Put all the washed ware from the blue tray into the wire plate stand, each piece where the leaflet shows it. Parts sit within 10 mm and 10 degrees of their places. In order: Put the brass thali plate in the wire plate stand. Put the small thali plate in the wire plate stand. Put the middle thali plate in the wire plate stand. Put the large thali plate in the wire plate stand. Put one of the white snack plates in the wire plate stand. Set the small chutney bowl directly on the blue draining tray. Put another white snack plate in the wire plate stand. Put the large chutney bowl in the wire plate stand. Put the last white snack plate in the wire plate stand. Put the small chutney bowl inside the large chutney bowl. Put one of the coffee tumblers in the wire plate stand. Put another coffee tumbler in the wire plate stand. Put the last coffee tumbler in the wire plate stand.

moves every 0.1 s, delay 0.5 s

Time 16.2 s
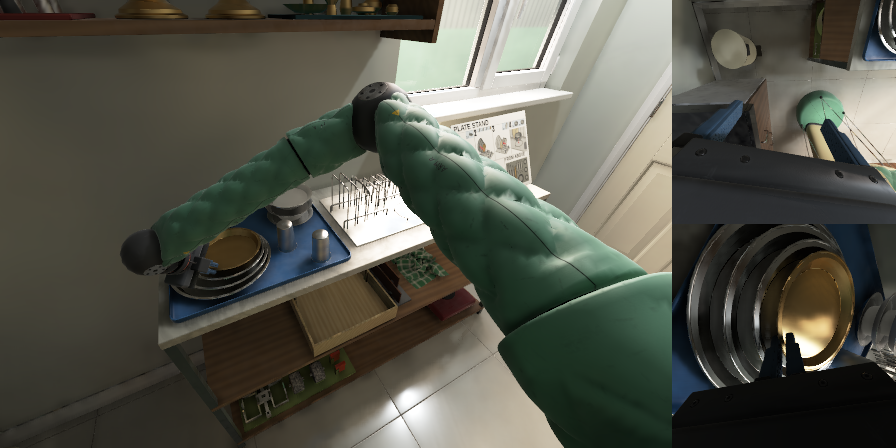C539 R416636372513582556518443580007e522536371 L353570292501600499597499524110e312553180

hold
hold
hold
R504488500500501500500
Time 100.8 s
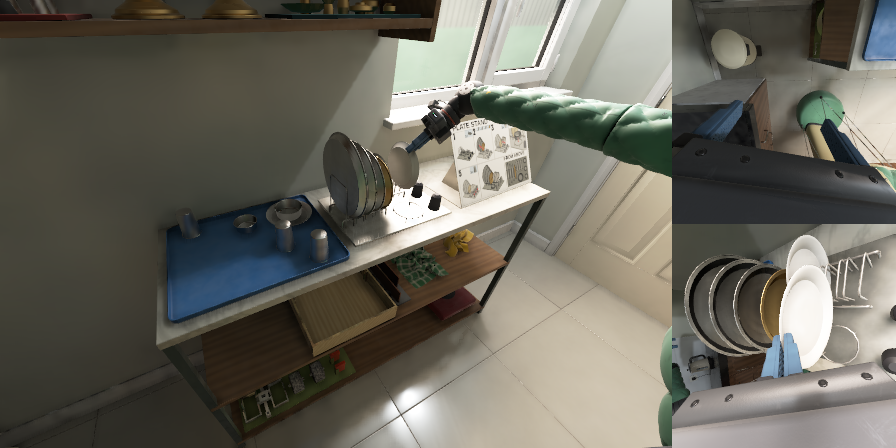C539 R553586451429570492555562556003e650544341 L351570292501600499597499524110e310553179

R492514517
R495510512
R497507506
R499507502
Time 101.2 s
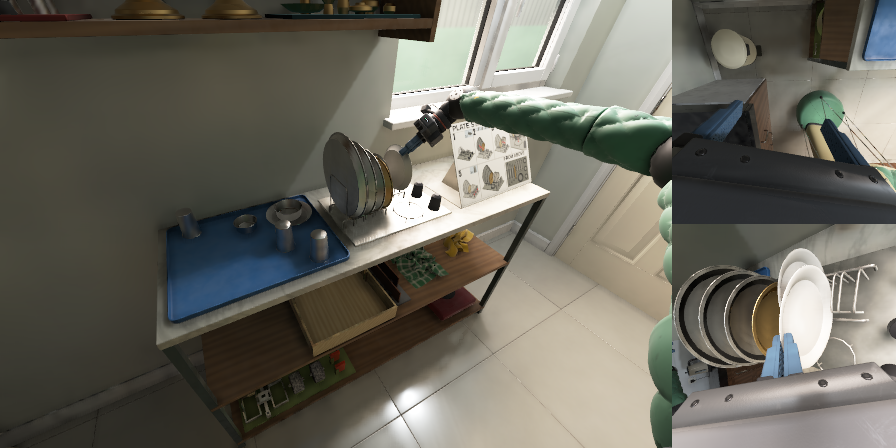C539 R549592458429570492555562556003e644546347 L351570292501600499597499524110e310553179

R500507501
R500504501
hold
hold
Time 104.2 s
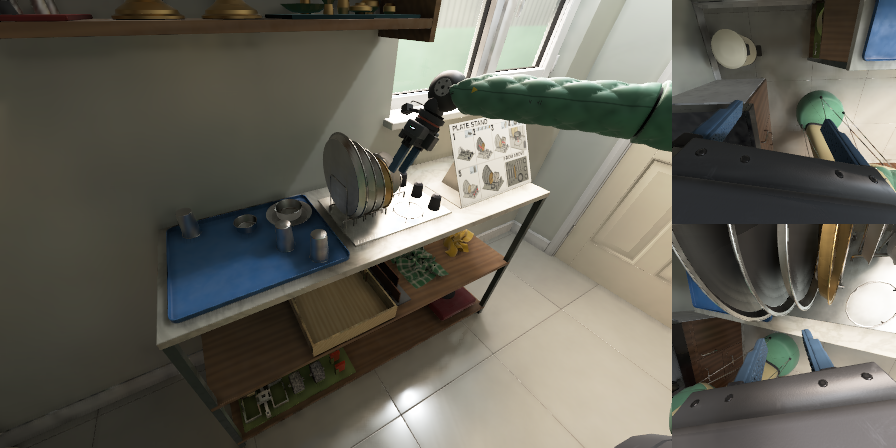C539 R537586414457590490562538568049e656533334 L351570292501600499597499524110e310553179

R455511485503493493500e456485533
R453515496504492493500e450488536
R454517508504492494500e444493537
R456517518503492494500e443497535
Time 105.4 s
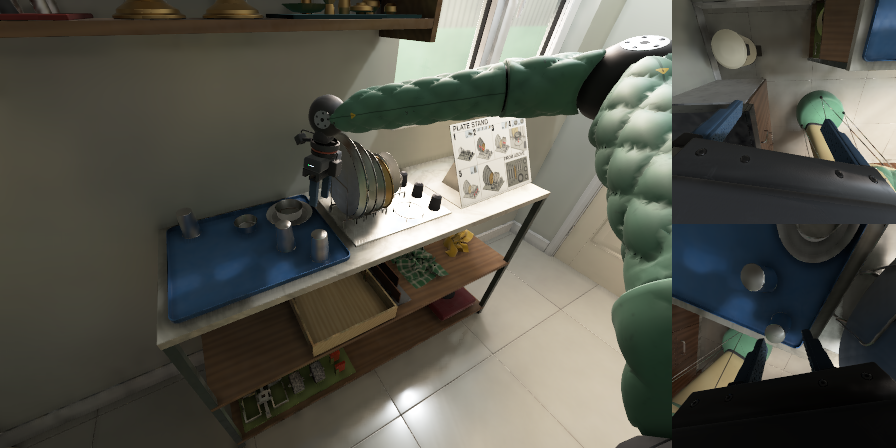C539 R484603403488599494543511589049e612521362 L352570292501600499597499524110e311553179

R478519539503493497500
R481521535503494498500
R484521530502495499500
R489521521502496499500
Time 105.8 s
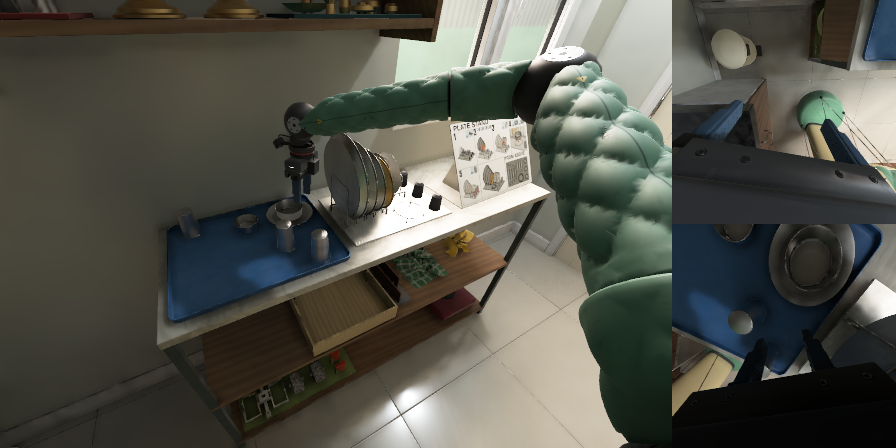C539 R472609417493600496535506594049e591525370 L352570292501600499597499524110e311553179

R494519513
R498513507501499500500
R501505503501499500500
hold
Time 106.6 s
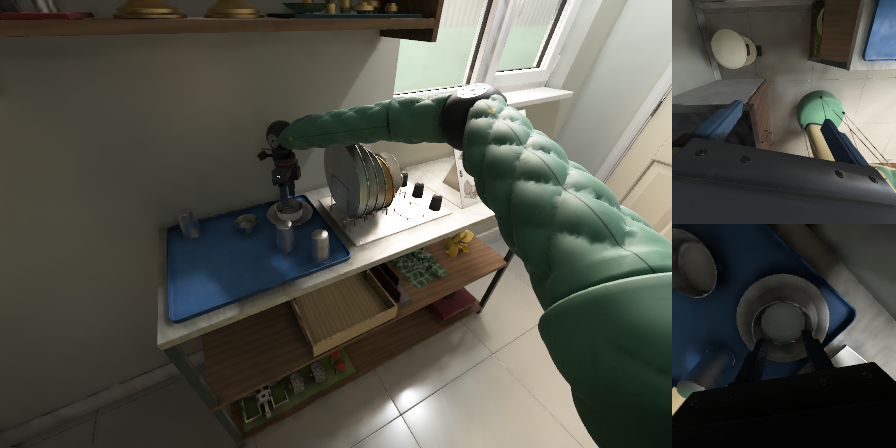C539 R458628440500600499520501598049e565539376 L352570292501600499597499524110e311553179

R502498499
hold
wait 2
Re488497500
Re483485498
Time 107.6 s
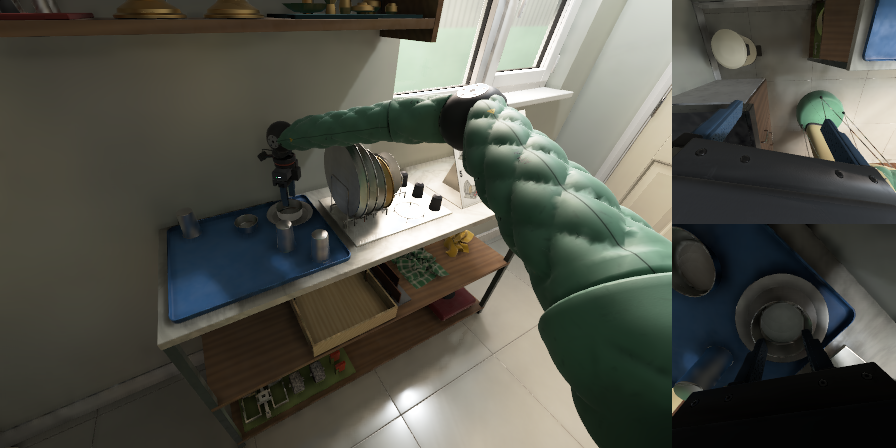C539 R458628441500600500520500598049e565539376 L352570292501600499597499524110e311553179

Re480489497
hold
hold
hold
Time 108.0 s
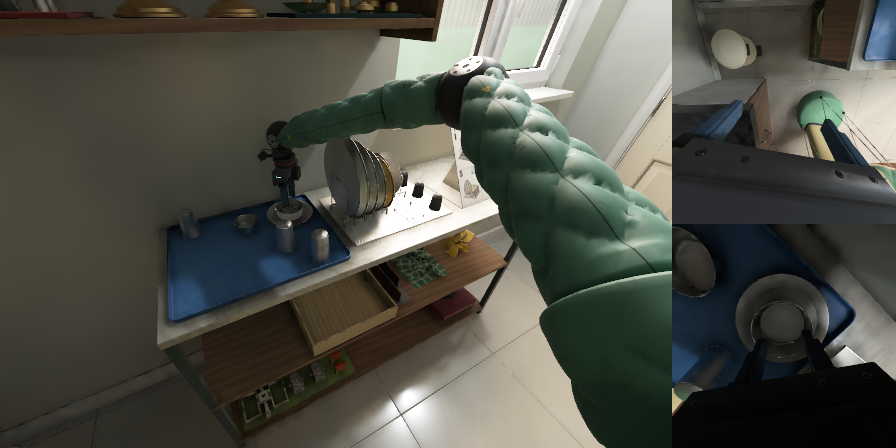C539 R458628441500600500520500598049e560528374 L352570292501600499597499524110e311553179

R501505497e497517504
R500512496e499526506
R501516497e495525506
R501515498e493519504
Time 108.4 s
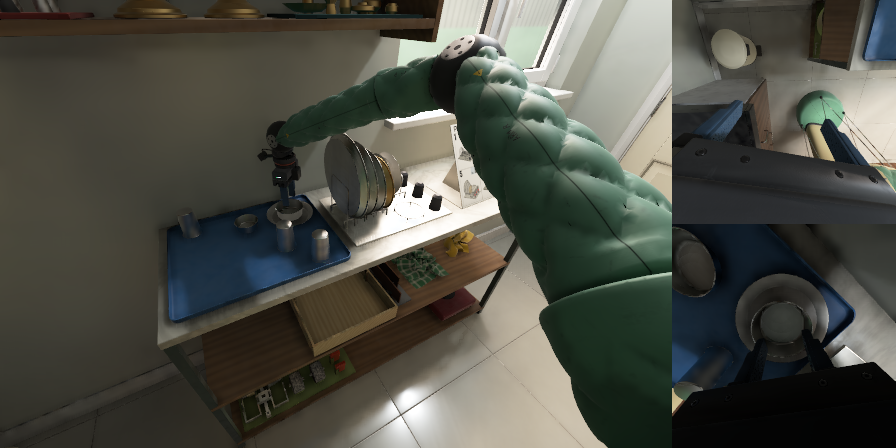C539 R458628441500600500520500598049e555521373 L352570292501600499597499524110e311553179

R501513498
R501511498500500500512
R501506499
hold
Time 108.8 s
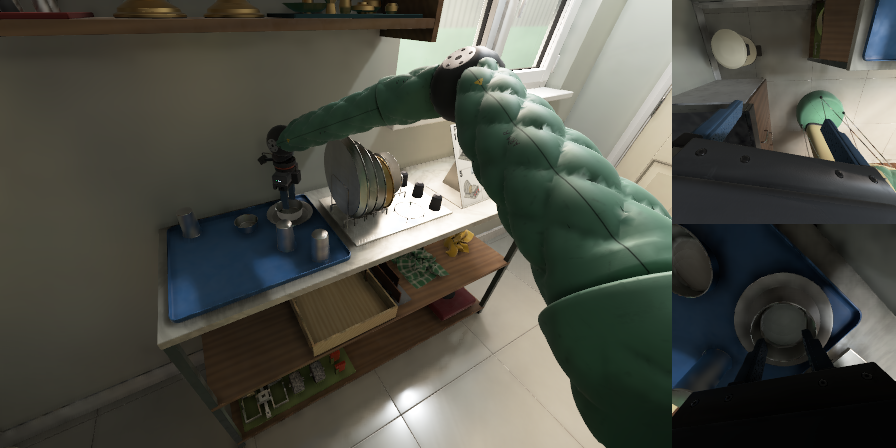C539 R458631440500600500520500598049e557524374 L352570292501600499597499524110e311553179

hold
R502497499
R501492499
R501486499
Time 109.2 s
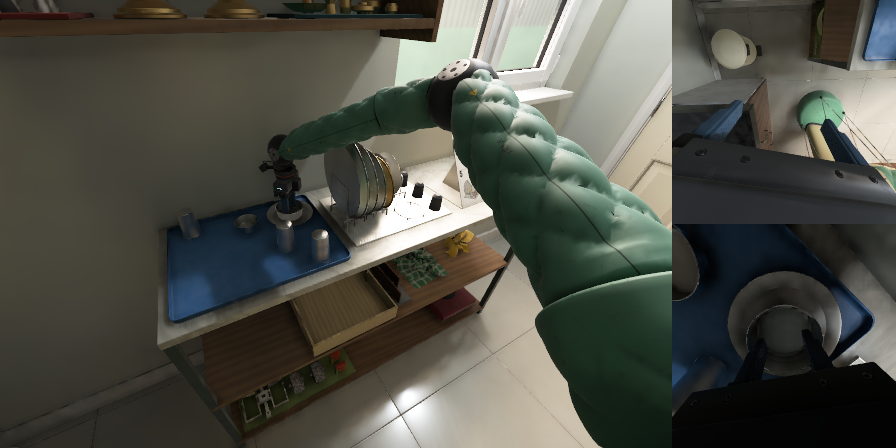C539 R458638439500600500520500598055e556529375 L352570292501600499597499524110e311553179

R501480499
R501479498
R501481498
R501486499
R501492500
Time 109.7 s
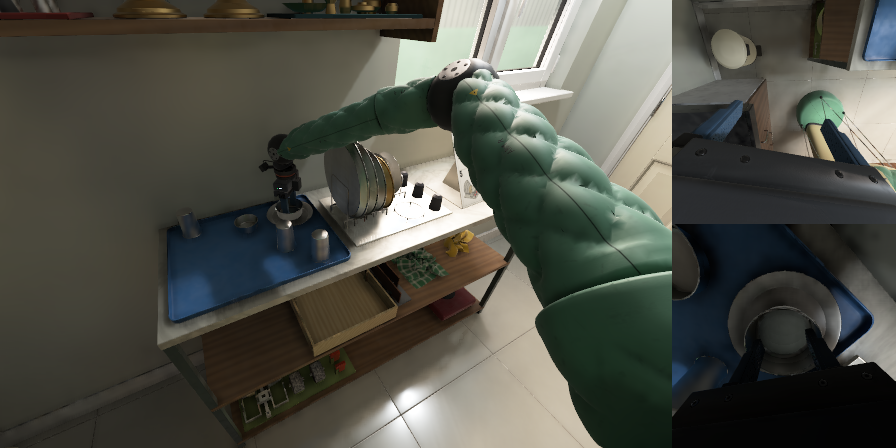C539 R457636439500600500520500598058e557529374 L352570292501600499597499524110e311553179

hold
hold
hold
R506490493500502500500
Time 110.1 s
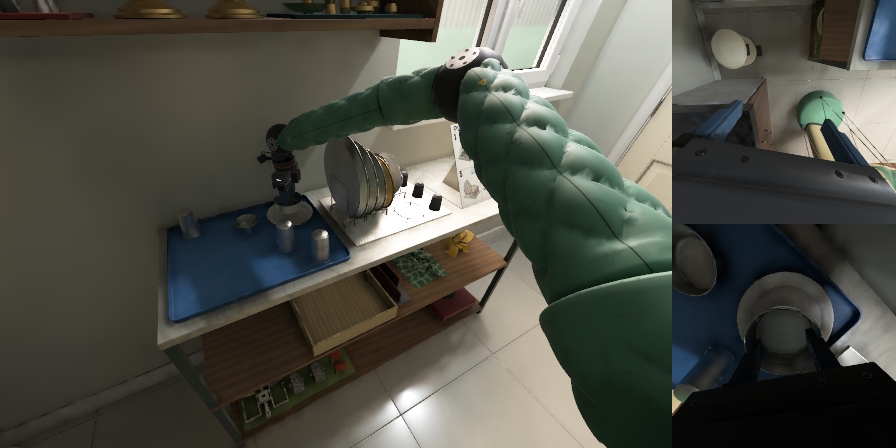C539 R458628439500600500520500598058e558525374 L352570292501600499597499524110e311553179

R511482486500503500500
R518476477500505500500e516481494
R525476469500507500500e523477492
R529476464499509501500e529476490
R531478460499510501500e532479490
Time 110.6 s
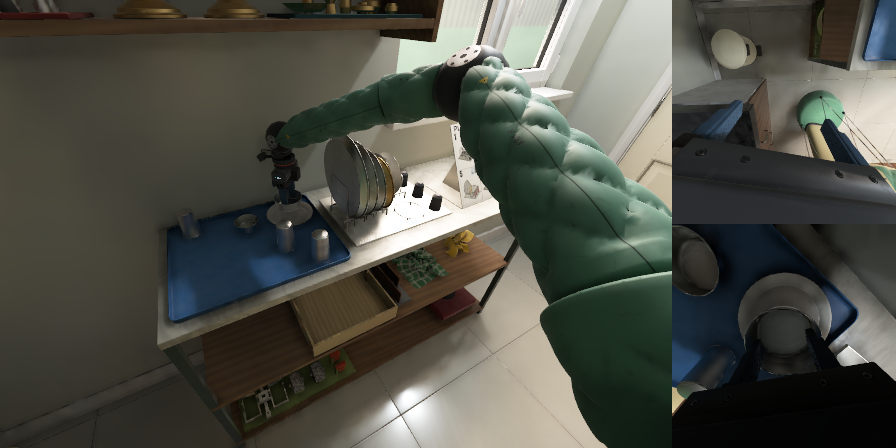C539 R458628439500600500520500598058e558524373 L352570292501600499597499524110e311553179

R532480458499510500500e540493492
R532481457499510500500e541496491
R534483458499510500500e537490487
R535482458499510500500e535484484
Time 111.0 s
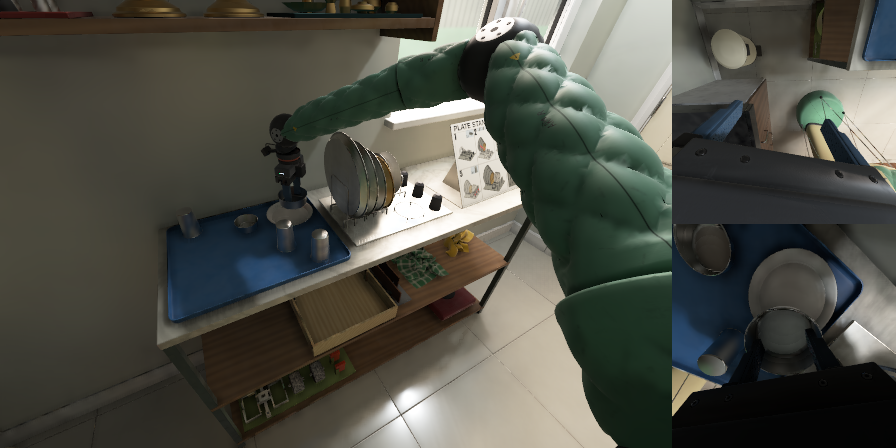C539 R465619430500600500527500596058e568514370 L352570292501600499597499524110e311553179

R537484459498511500500e537488483
R540485461498512500500e545504485
R542488465499512500500e548509484
R543492471499513500500e544507483
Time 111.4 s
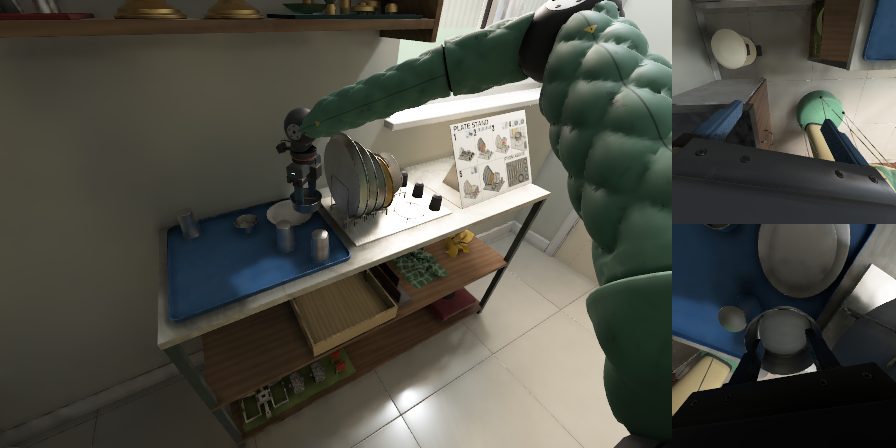C539 R477611414499600500541501591058e587506365 L352570292501600499597499524110e311553179

R547495475499514500500e549519483
R551499481499514500500
R554503492499514500500
R553504503499514500500e545530480
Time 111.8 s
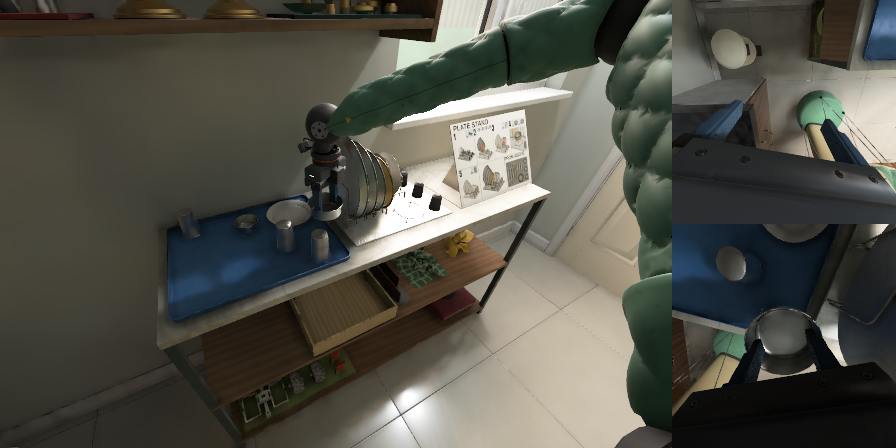C539 R493604397498600499556502583058e607501357 L352570292501600499597499524110e311553179

R550507515500513500500
R550511525500513500500
R546511530500511500500
R542511532500510499500e516525494
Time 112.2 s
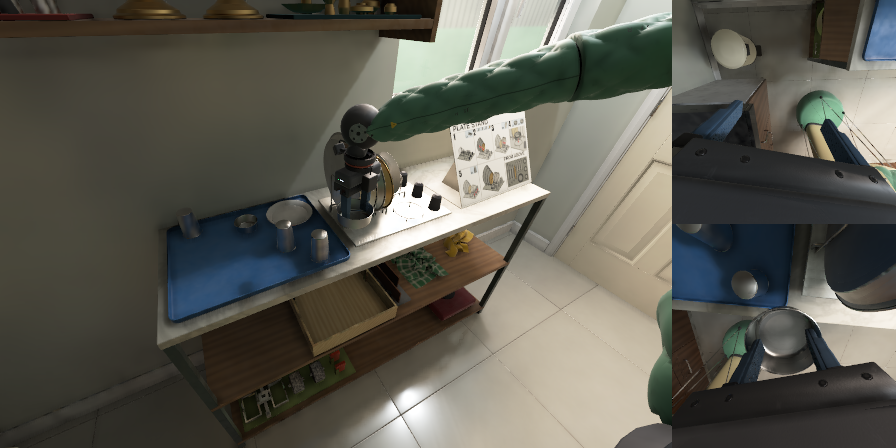C539 R512603387498600499571503570058e629507347 L352570292501600499597499524110e310553179

R540511534500510499500e512524497
R538513536500511499500
R534513539501511499500
R530514543501511499500
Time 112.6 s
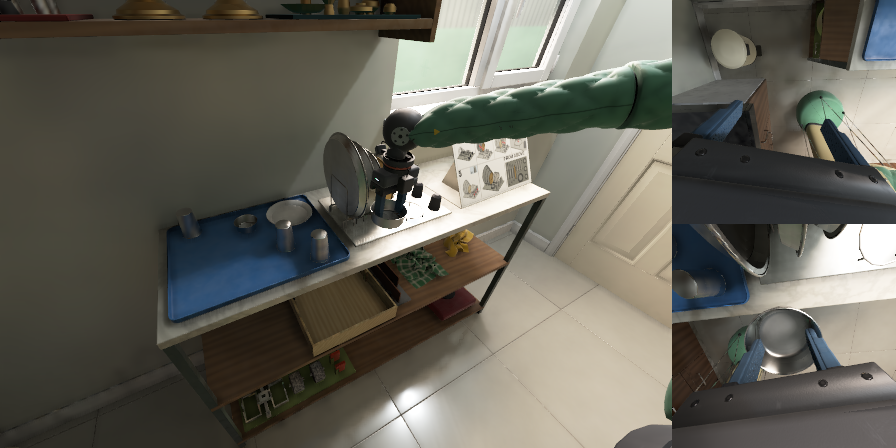C539 R532605391497600499582503556058e647518338 L351570292501600499597499524110e310553179

R523515545501511499500
R516516547501511499500e478503522
R506516543501510499500
R500516538501510499500
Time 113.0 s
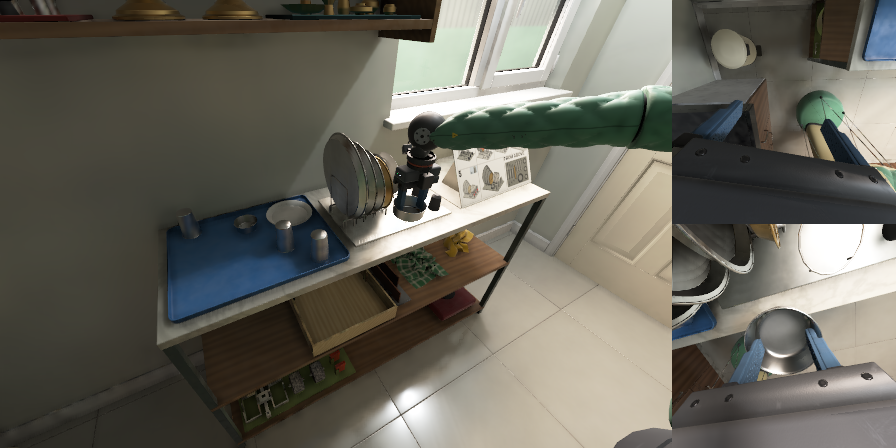C539 R551612408497600498591503541058e653527335 L351570292501600499597499524110e310553179

R498516527501507499500
R499514515
R500508506501501500500
R501501501
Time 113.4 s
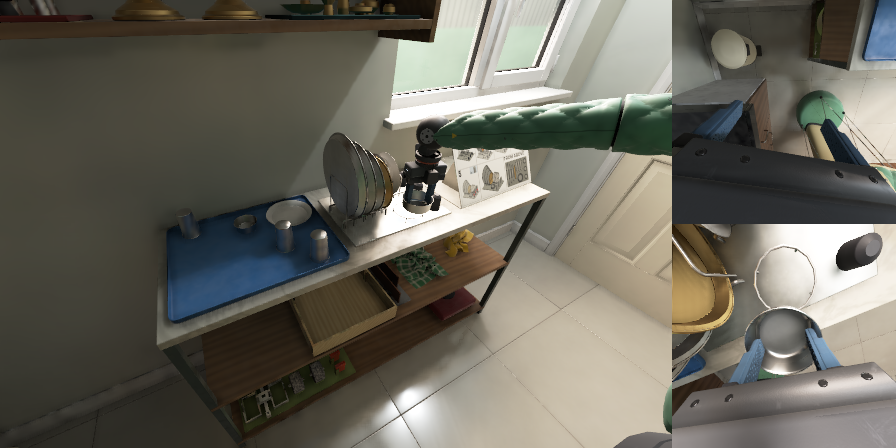C539 R561618425498600499596502527058e649530340 L351570292501600499597499524110e310553179

hold
hold
hold
hold
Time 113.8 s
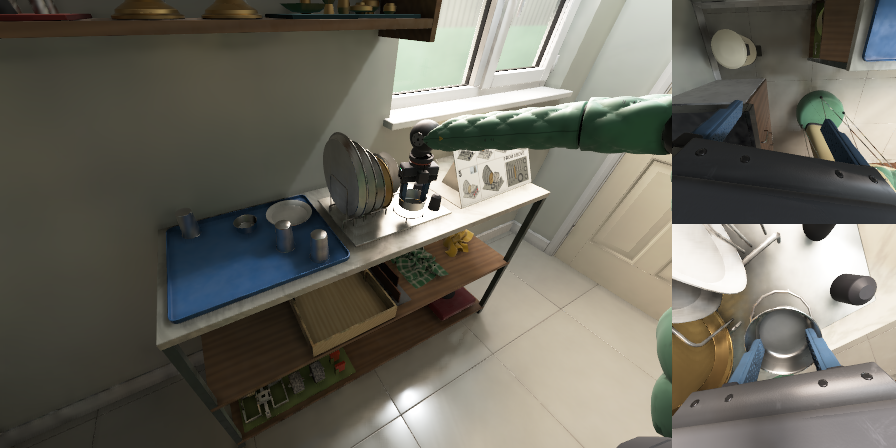C539 R562627440500600499599501515058e642533346 L351570292501600499597499524110e310553178

hold
hold
R501505500
R500513502
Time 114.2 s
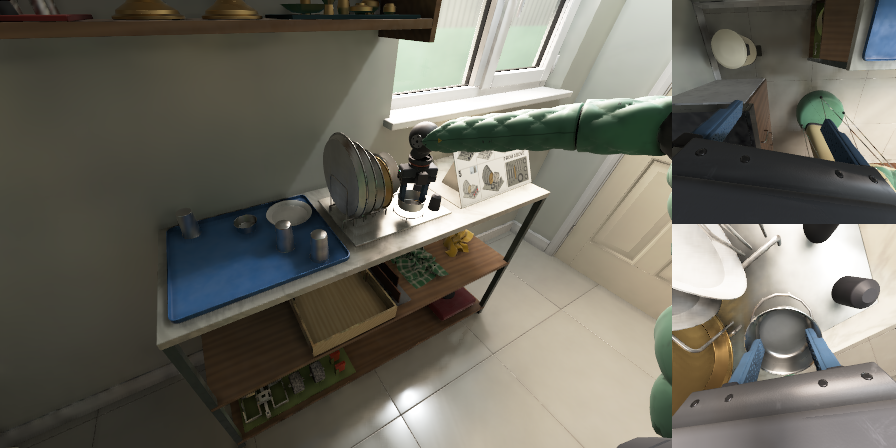C539 R562627441500600500599500514058e641533347 L351570292501600499597499524110e310553179

R500517502
R500516500e491506508
R501513499
R501509499
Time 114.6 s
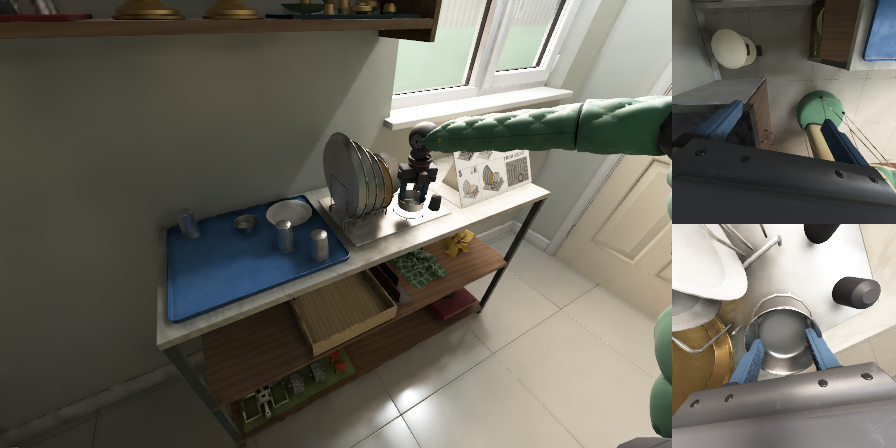C539 R562627441500600500599500514058e641533347 L351570292501600499597499524110e310553178

R501505499
hold
hold
hold
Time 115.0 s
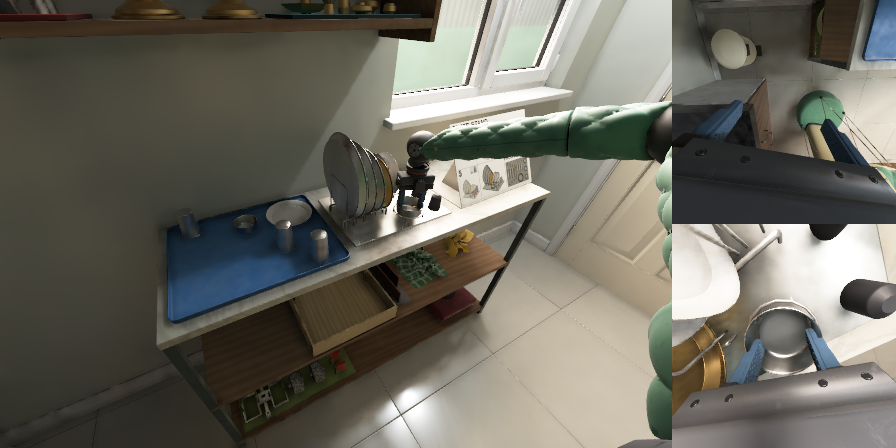C539 R561635441500600500599500514058e640535349 L351570292501600499597499524110e310553178

R501500499500500500490
hold
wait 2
R501493499
R502482499
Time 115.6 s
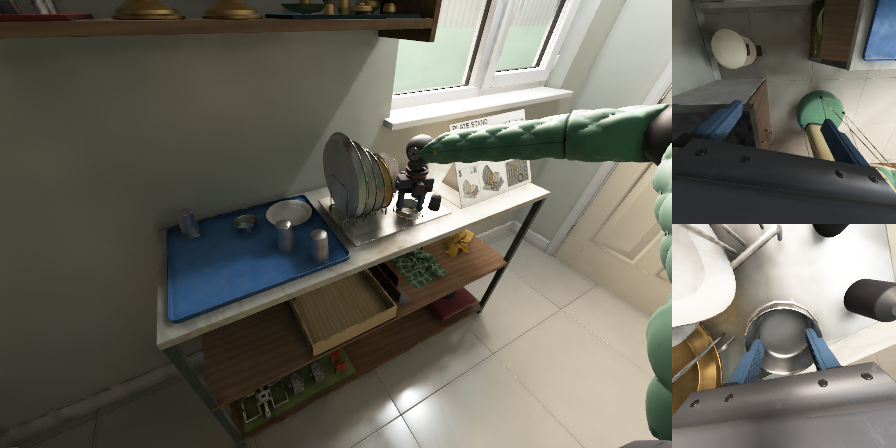C539 R561637442499600500599501514058e639536349 L351570292501600499597499524110e310553179

R502471495
R502463487501498500500
R501460477501495499500e509483489
R501461469500494498500
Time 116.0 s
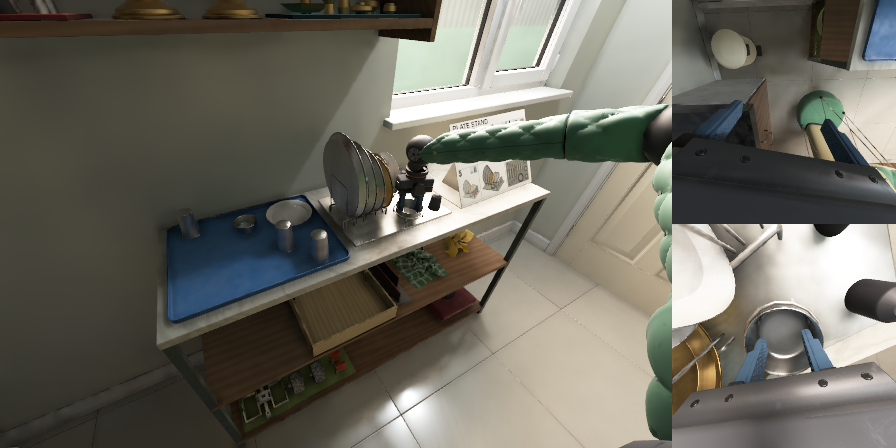C539 R561637441499600500599501514048e639536349 L351570292501600499597499524110e310553179

R494466464500493497465
R485472461500493496500
R475477463501493495500
R470479465501493494500e486482506
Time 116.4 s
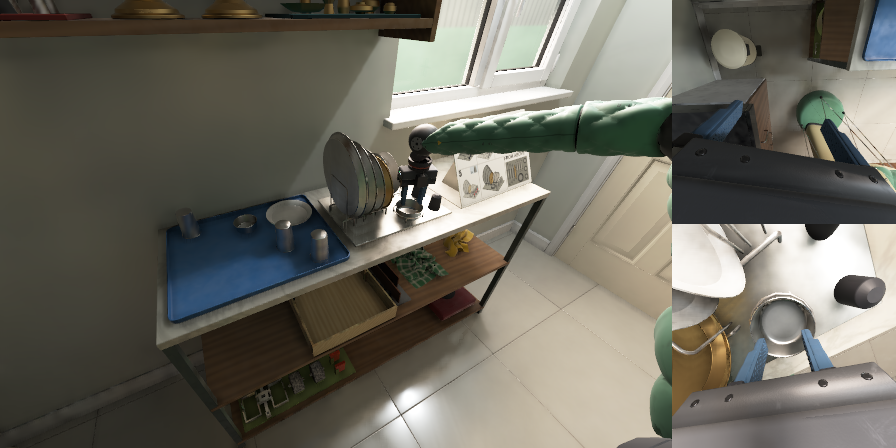C539 R562626439500600501599500516048e643533346 L351570292501600499597499524110e310553178

R467481466501494494500e481481510
R465482465501494494500e478481512
R465484466501494494500e477482513
R461484466502494494500e470481516
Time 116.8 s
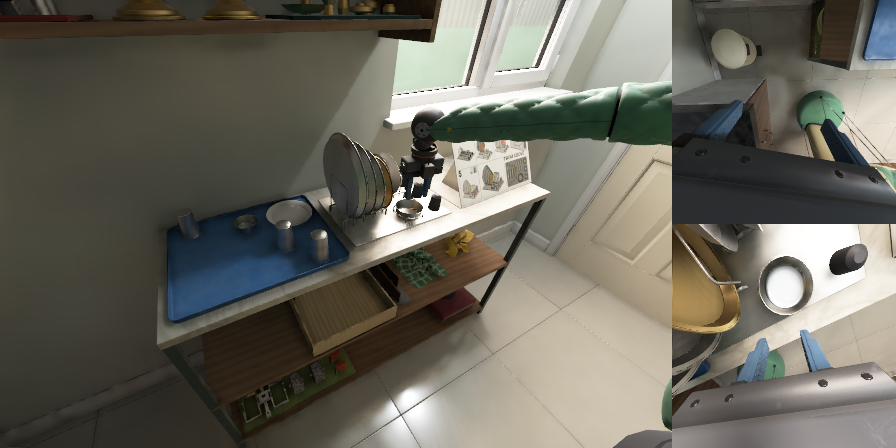C539 R558612425504600502597496525034e648526340 L351570292501600499597499524110e310553179

R458486471502494494500e464479519
R455489477502493494500e456480523
R453491483503493494500e450482525
R453493489503493494500e447485524
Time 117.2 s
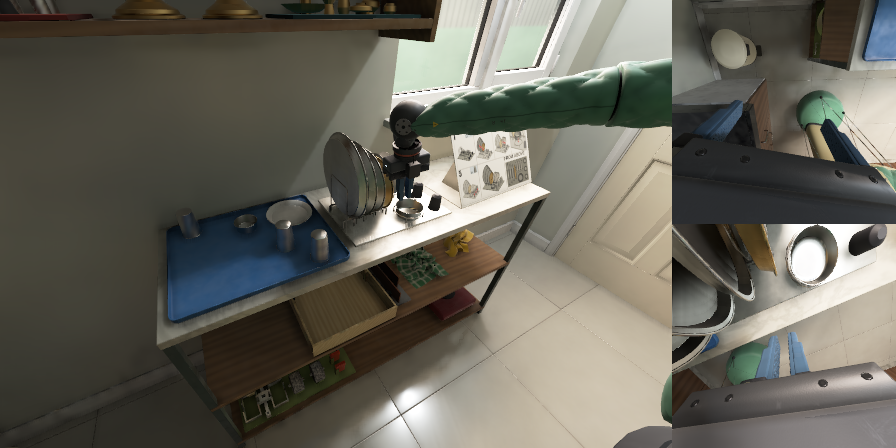C539 R544604410512599505593487534013e643518341 L351570292501600499597499524110e310553179

R451495493503493494500e441486524
R451496499503493494500e439489523
R451498504504492494500e438493522
R450501509504492495500e436497520
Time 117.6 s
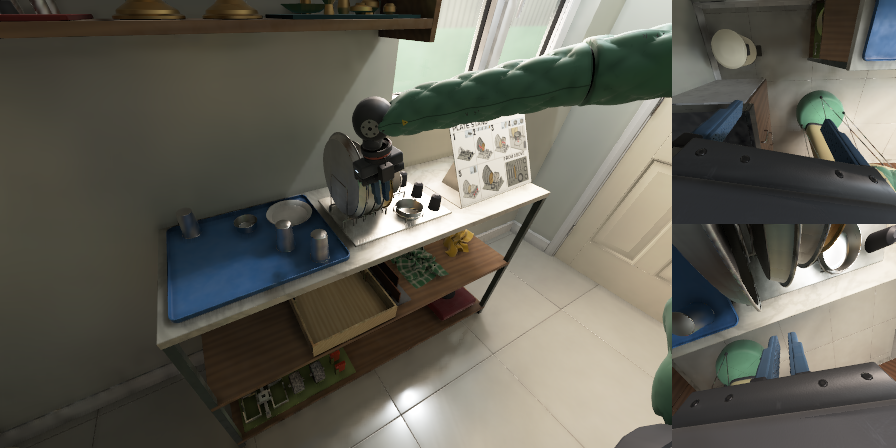C539 R526598398521597510588477542013e629508348 L351570292501600499597499524110e310553179

R452504513504493495500
R452505516504493495500
R454507517504492495500
R455511518505492495500
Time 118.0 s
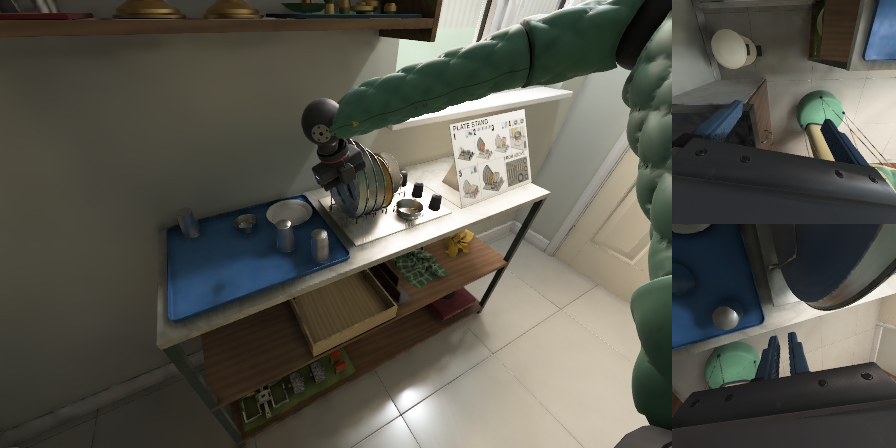C539 R507596395528595516581468549013e606501357 L352570292501600499597499524110e311553179

R456515519505491495500e440512510
R459520519505491496500e443515508
R463524520506491496500
R467530520506491496500
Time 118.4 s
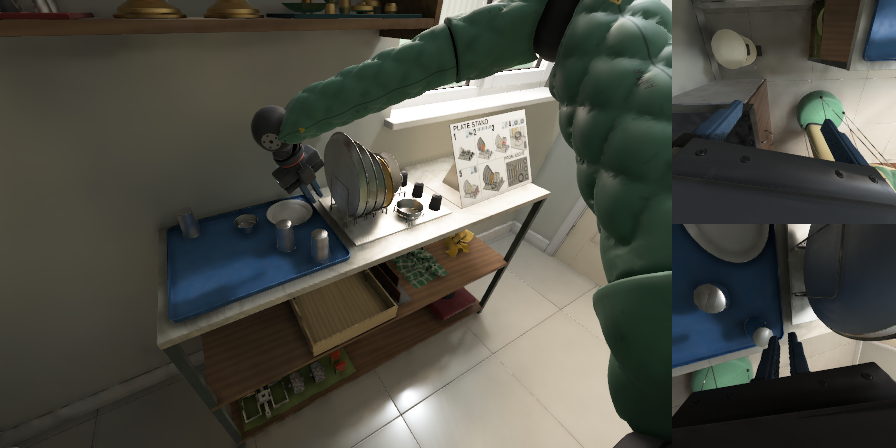C539 R485598399534591525572458555013e581500364 L352570292501600499597499524110e311553180

R470534520506491496500
R474538519505491496500
R480538517505493497500
R487534514504495498500
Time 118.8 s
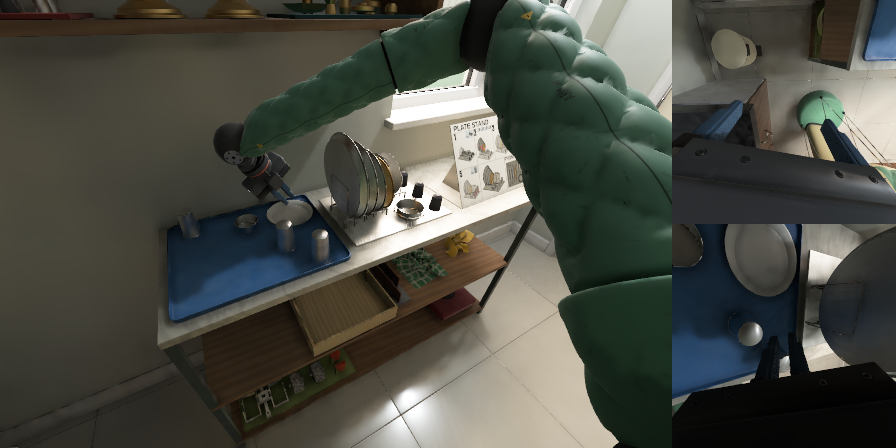C539 R463605408537585536560448561013e558504367 L352570292501600499597499524110e311553179

R494528510503496499500
R498523507e485520502
R501513505
R501505501
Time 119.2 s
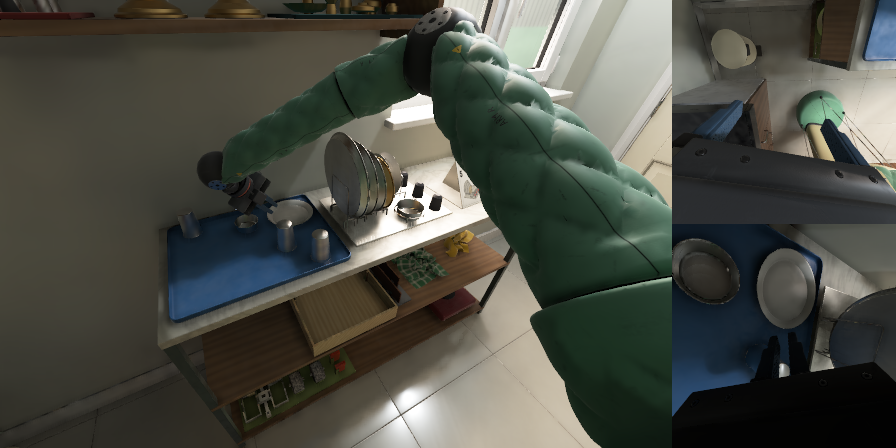C539 R449620417538580547548440564013e540514369 L352570292501600499597499524110e311553180

hold
hold
hold
R504503502
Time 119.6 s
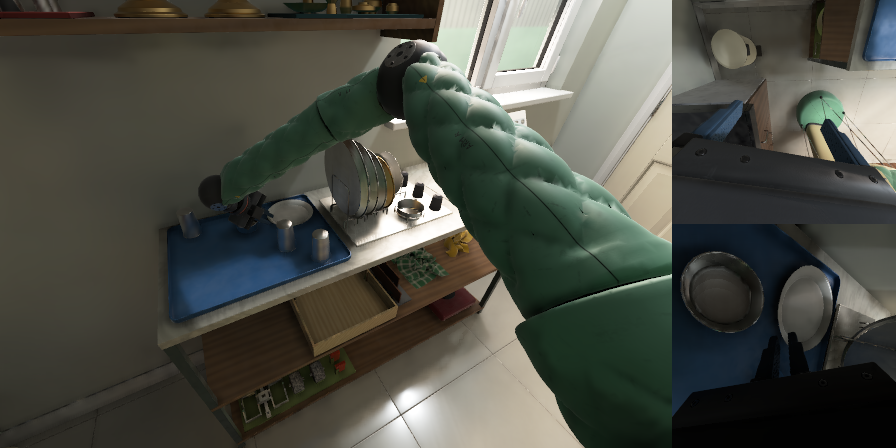C539 R445632421537577552543436564013e532523370 L353570292501600499597499524110e312553179

R506506505
R507508506
R506507506
R505507505e498516503
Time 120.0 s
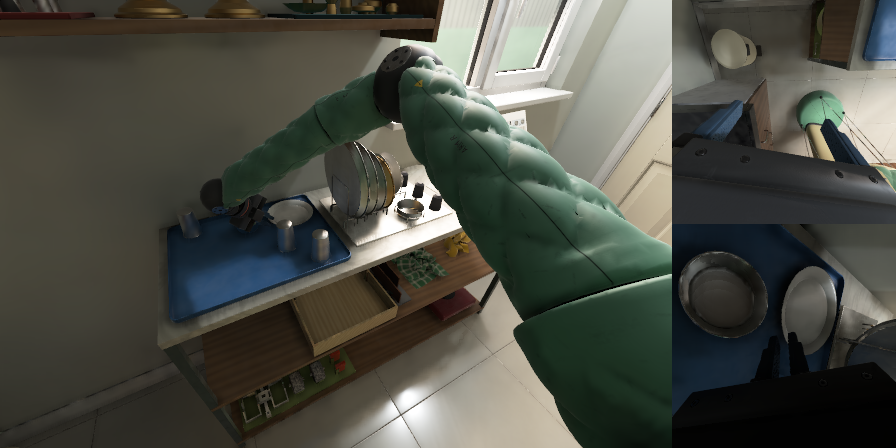C539 R445635422537577553543436564013e531524370 L353570292501600499597499524110e311553179

R504506503e500519504
R503503501500499500500e499515503
hold
R502500500500500500487
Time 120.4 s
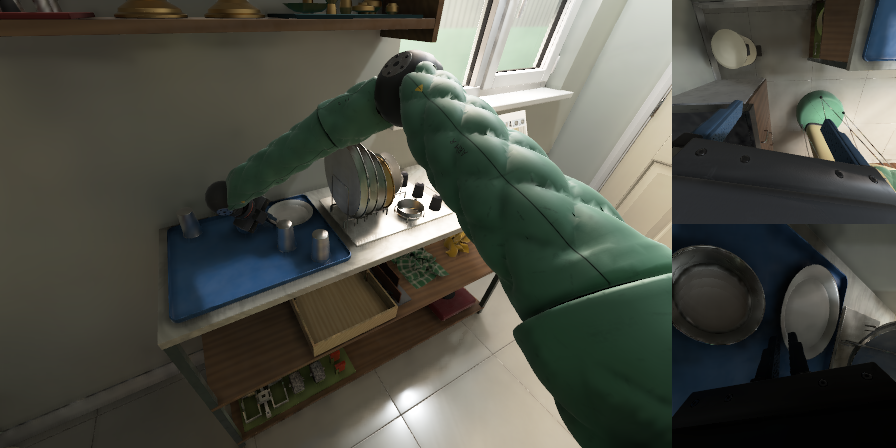C539 R447638424537577553543436564013e532526371 L353570292501600499597499524110e311553179

hold
hold
hold
R501497499
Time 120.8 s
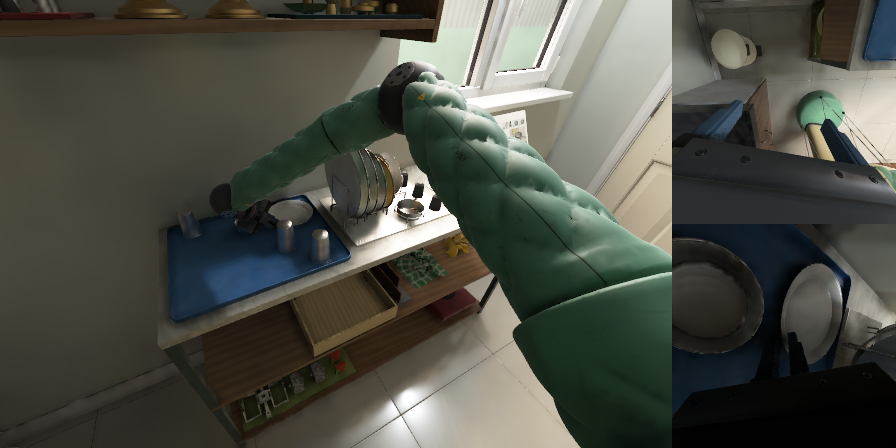C539 R447641426536577553542436564013e534530372 L353570292501600499597499524110e311553179

R500490499
R500482499
R501476499
R502477499
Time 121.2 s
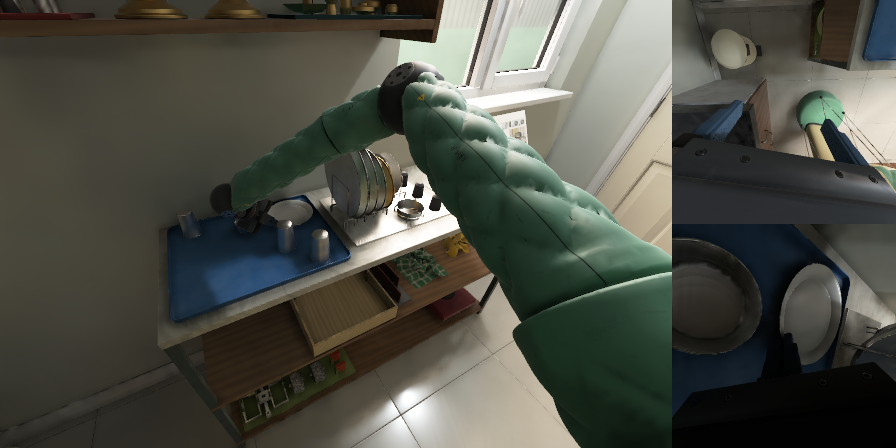C539 R448640426537576553542436564003e534530373 L353570292501600499597499524110e311553180

R502482499
R501488499
hold
hold
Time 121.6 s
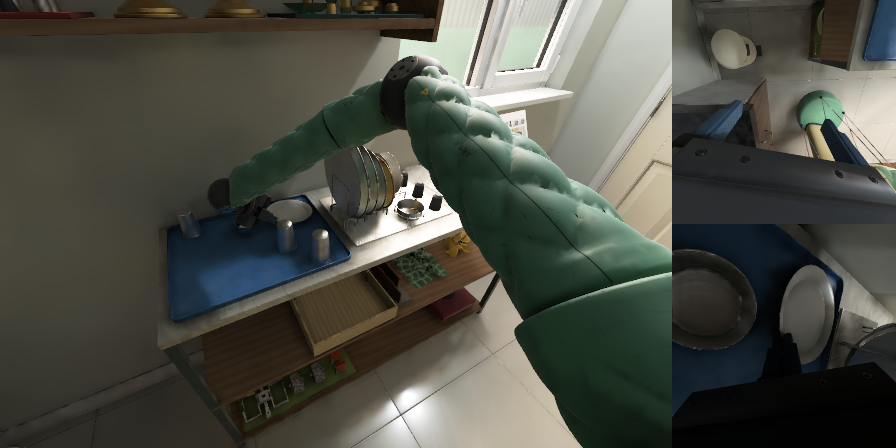C539 R447636426536577553542436564002e535527372 L353570292501600499597499524110e311553179

R501499499501500500500
hold
hold
R505489496499500501500
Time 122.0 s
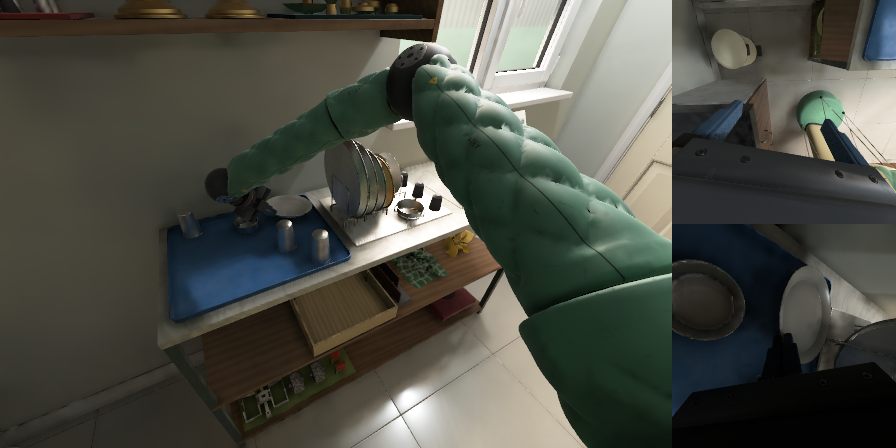C539 R447630426536577552543436564002e537523371 L352570292501600499597499524110e311553179

R509481491497500503500
R516475484495500505500
R524472477493501507500
R529470472491501509500e545486499
